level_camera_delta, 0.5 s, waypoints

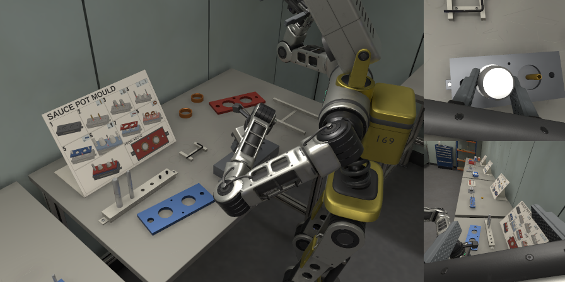R 195 403 1211, -80 16 -57, -58 -40 71, 110. L 104 833 1093, -26 86 43, 85 0 52, 46. Base. Camera 944, 0 60 80, 100 -1 0

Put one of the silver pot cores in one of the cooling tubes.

R500500500 L501508499500500500490 B500500500
